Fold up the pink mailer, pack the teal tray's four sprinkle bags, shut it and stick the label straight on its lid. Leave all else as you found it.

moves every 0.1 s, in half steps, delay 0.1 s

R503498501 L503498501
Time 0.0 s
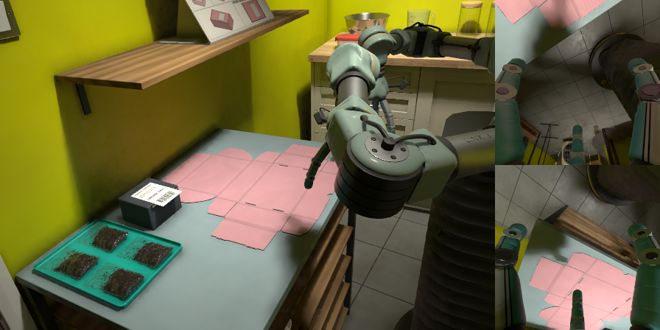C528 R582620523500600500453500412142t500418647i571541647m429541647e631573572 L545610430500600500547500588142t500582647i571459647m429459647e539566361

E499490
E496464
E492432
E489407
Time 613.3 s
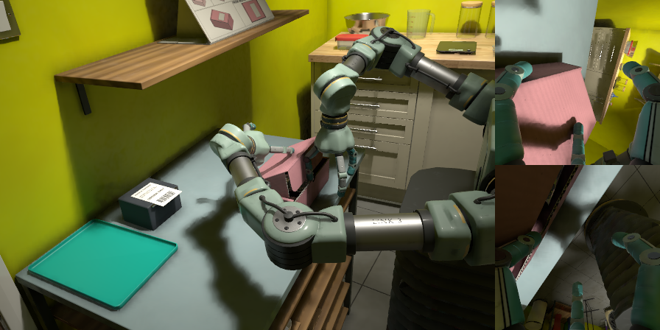C528 R546631466502600499591498458105t500438646i552530647m448530647e588563521 L502621494531549581463428558134t500575646i565463647m434464646e512606383

Rt500492499 Lm506470493
Rt500492499 Lm507469493
R496486502503502505500
R496484502501502502500t500492499
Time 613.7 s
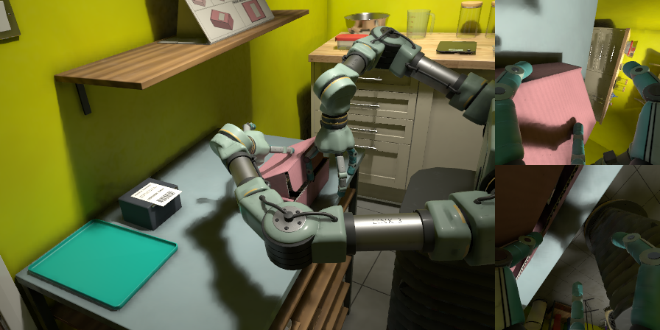C528 R546631466502600499591498458105t500439647i552530647m448530647e588563521 L502621494531549581463428558134t500575646i565463647m434464646e512606383

R495482503498502496500
R493480504495502496500t500492498
R493480504496502493500
R491480505496502493500t500492498
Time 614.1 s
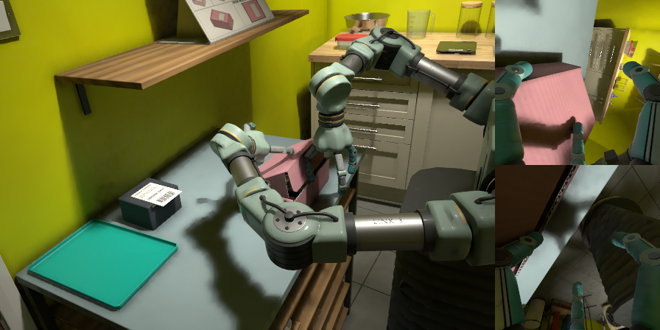C528 R546630465507600497591492458104t500440647i552530647m448530647e588563520 L502621494531549581463427558133t500575646i565463647m435464647e512606383

R492480507495502491500 Lm506469492
R494488506494502489500t500494499 Lm502484494
R494490506495502491500t500494499 Li498496500m502492497
R496494505496502493500 Lm502498499
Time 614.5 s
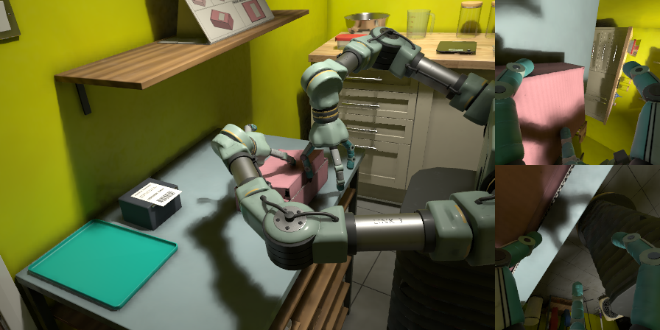C528 R545627466513599493590485458105t500439646i552530647m448530647e587563519 L502622494530551581466426559140t500575646i566466647m440439642e512606382

Rt500494499 Li498495499m503501500
Li497494499m503504501
Lm503506502
Li498493500m503508503
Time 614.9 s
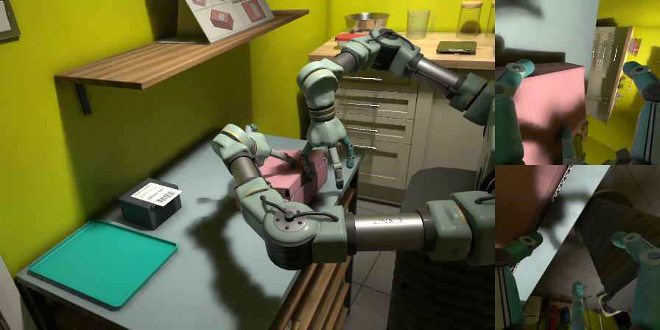C528 R545627466516598492589482458104t500440646i552530647m448530647e587564519 L502623494530551581467426559138t500575646i565467646m440442642e512606382

Li498492500m501509504
R503496501t500494500 Li498491500m496513503
R507492496502502504500 Li498491499m495512502
R511486492504504507500 Li498491499m496508501
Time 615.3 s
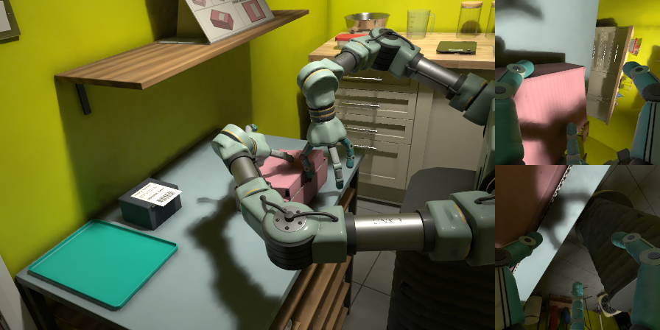C528 R545626466516598492589483458105t500438646i552530647m448530647e587563519 L502623494530551581468426559133t500575647i565465647m439455646e512606382

R515478490507506512500 Li498491499m497505501
R512472493509506516500t500499500 Lm498503500
R505470502511504519500 Lm499502500
R498474508511502519500t500503500
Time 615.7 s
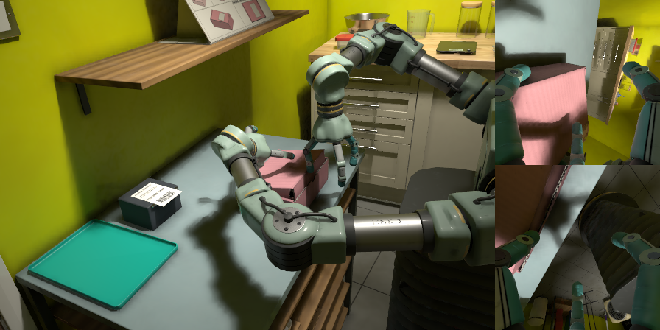C528 R546623465508600496588491454107t500435646i552530647m448530647e589560519 L502623494530551581468426559134t500575647i563458646m435462647e512606382

R490486515507500517500t500504500 Li499498500
R484498518506500515500t500504500
R482508521507500512500 Li500502500
R483514518506500511500 Li501503500
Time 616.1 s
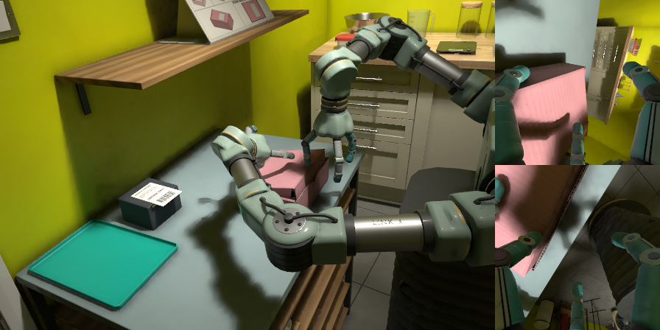C528 R543621467497600501588503454105t500439646i552530647m448530647e591557519 L502624494530551581467426559134t500575647i563456646m435463647e512607382

R488518516 Li501504500
R494522510 Li501504500
R497528506 Li501503500
R499532503 Li501502500
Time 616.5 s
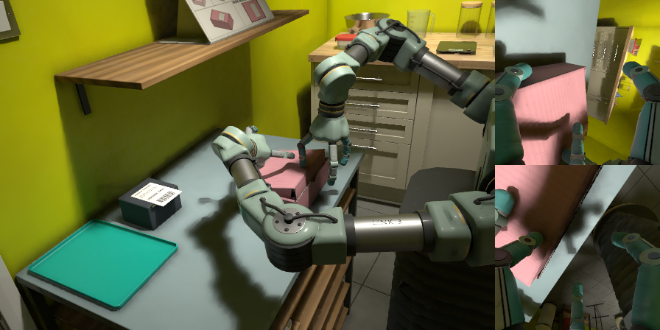C528 R541626470494600503588507454104t500439646i552530647m448530647e591559521 L502624494530551581467426559133t500575647i564462646m435463647e512607382

R500534500
R500532500e489516501
R500528500
R503518501
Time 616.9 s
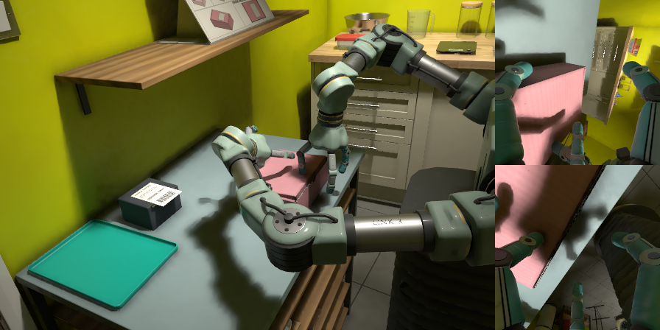C528 R540631470494600503588507454104t500440646i552530647m448530647e589562521 L502623494530551581467426559133t500575647i564463646m435463647e512607382

R503510501
hold
hold
R503502501t500500501 L498478496501498502500t500498500i498501500m502501500
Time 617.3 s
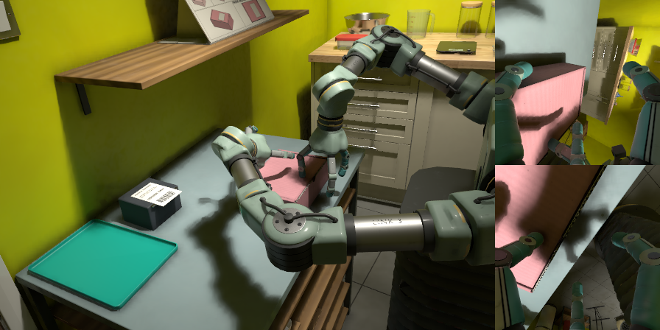C528 R540633470493600503588507454104t500440646i552530647m448530647e589562521 L502624494530551581467426559133t500575647i564463646m435463647e512607382

R503506501 L492458493502498504500t500490500i491506500m509505500
L482440483503496505500t500488500i489507500m510506500
Rt500499500 L475440475505494509500t500491500i489506500m510506500
R503496501 L465456465508490511500t500494500i489506500m510506500
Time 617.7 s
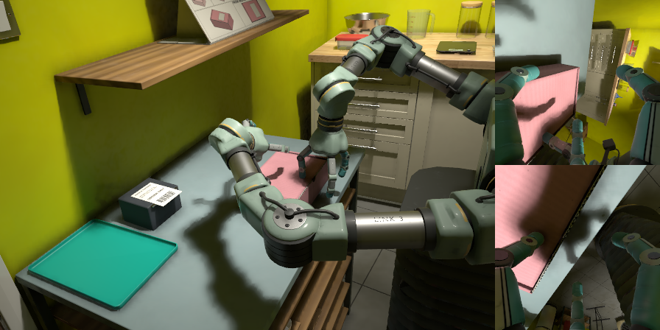C528 R540633470493600503588508454104t500440647i552530647m448530647e589563521 L499615491527550582468424557109t500563647i554469646m445469647e512602380

R503490501 L456478458510488515500t500496500i489506500m510506500
R502478504 L448496446511486517500t500495500i489506500m510506500
R504468503 L442502440512486518500t500493500i489506500m510506500
R504462503 L440506435512484518500t500491500i490506500m510506500
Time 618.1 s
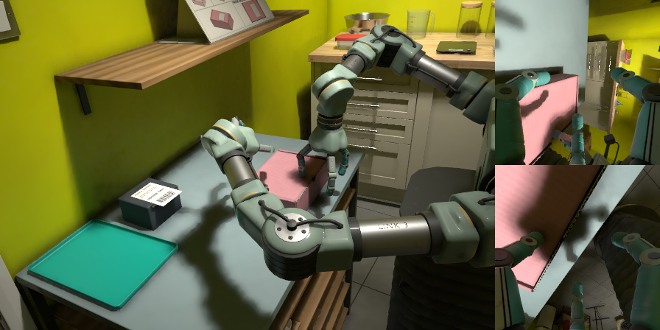C528 R540631471494600503588507454104t500440647i552530647m448530647e590561521 L489613483515546587471418549086t500557647i540476646m458476647e512604370

R504462500 L436508432512484518500t500491500i490506500m510506500
R503468501 L433508432512484518500t500491500i490506500m510506500
R503474501 L431508433512486518500t500489500i490506500m511506500
L433508436512486518500t500488500i490506500m511506500
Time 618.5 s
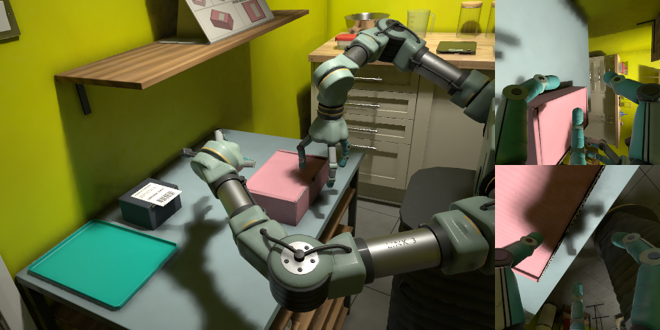C528 R540625471494600503588507454104t500440647i552530647m448530647e591558521 L476615470501540592477411539059t500545647i528483647m470483647e514608359

L435510440511488517500t500488500i491506500m511506500
L438514445510488515500t500488500i496503500m505503500
L443520449509488513500t500488500i496502500m505503500
L442524452509490513500t500496500m502501500
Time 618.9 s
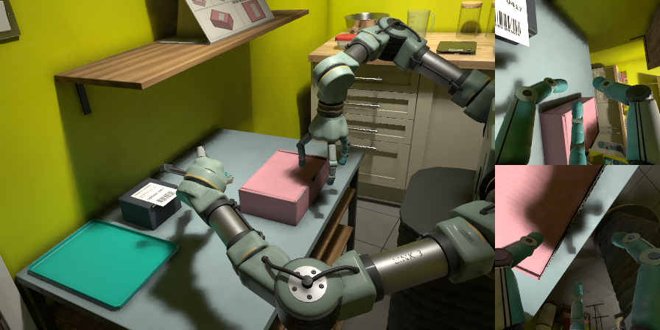C528 R540624471494600503588507454104t500440647i552530647m448530647e591558521 L466617461492534594482407532037t500531647i521488647m478488647e515612354

L442528452508490514500t500495498i490505496m510506496
L440534453508490514500t500496500i499500500m501501500
L440538453509488513500t500494499i495503498m506503498
L442544456508488511500t500488495i487508493m513507493
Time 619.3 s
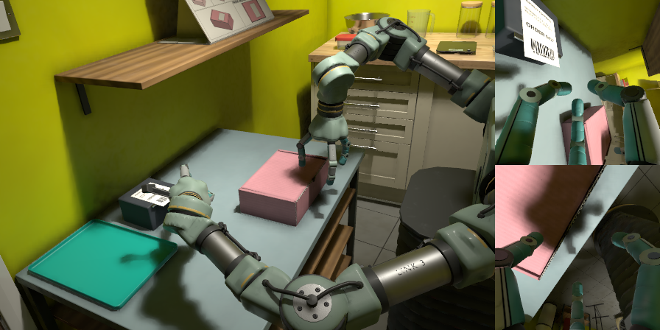C528 R540624471494600503588507454104t500440647i552530647m448530647e591558521 L454622452484528594488404527024t500524646i516490645m484491646e517617351

L446544459508490511500t500499500i500501500m500499500
L456536465506492511500t500503502i507496503m493496503
L467526473505494509500
L482512484
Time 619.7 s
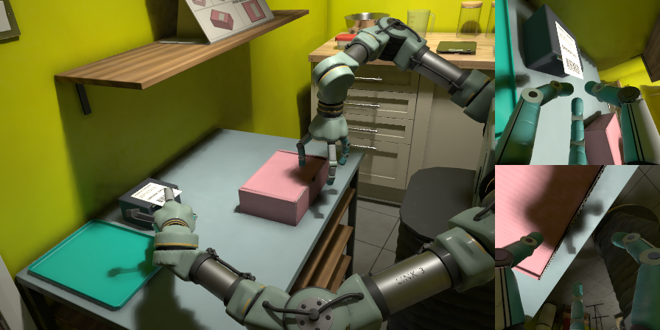C528 R540625471494600503588507454104t500440647i552530647m448530647e591558521 L444630445476522595493403521021t500521646i515491645m485491645e518624352

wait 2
L503496501
hold
R501496502t500504500i496498500m504498500 Lt500496500i497502500m503502500
R492488507t500512500i490494500m510494500 L501500506t500495498i495503498m505503498
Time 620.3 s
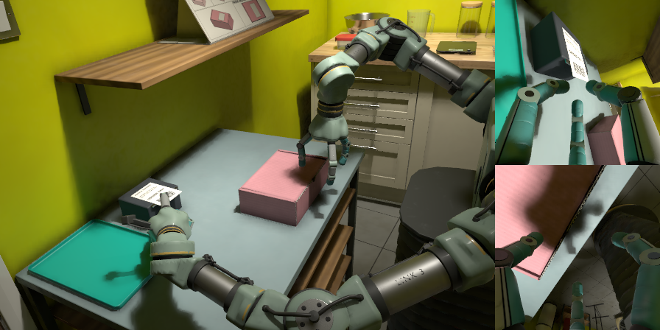C528 R540624471494600503588507454104t500440647i552530647m448530647e591558521 L442631444475521594494402521027t500522647i518489646m482489646e518625352

R480478513499502498500i490494500m510494500 L500506512500498500500t500497500i498501500m502501500
R462466523498504496500t500508500i490494500m510494500 L497512520t500495498i494503497m506504497
R446460531498504496500t500504500i490494500m510494500 L495516525t500489496i487508493m514508493
R437462534498504496500t500503500i490494500m511494500 L495514528501498502500t500499499i498501499m502502499
